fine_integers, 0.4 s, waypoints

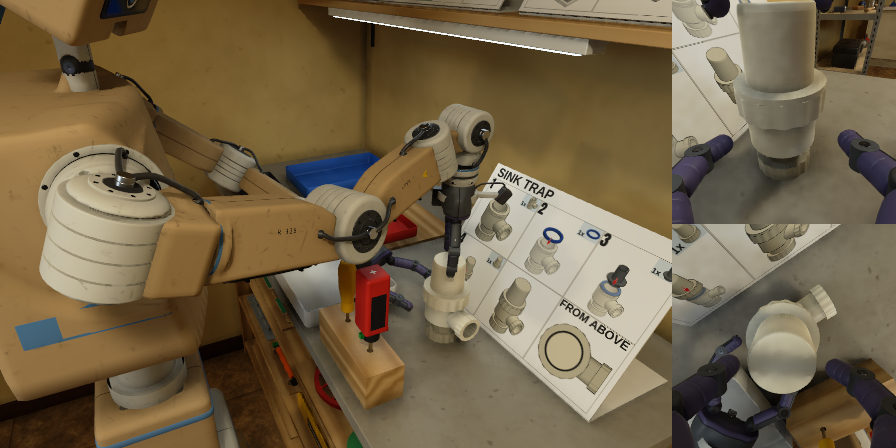R 538 -112 175, 0 0 -100, -55 -84 0, 68, tips 0 -44 146, 0 41 146. L 512 -64 76, 45 -86 -26, -89 -46 1, 84, tips 0 52 146, 0 -49 147. Base. Camera 63 -688 624, 36 81 -47, 91 -41 -1
53778,-11179,17487,-30090,9014,30,6823,0,-4354,14579,0,4129,14632,51250,-6449,7569,17888,-10775,13663,8425,0,5155,14632,0,-4931,14704,0,0,0

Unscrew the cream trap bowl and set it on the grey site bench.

54006,-11125,13700,-28472,13234,-14,7395,0,-4540,14570,0,4530,14609,53930,-11308,5950,17943,-10787,13741,8973,0,5322,14605,0,-5318,14652,14,-1,0
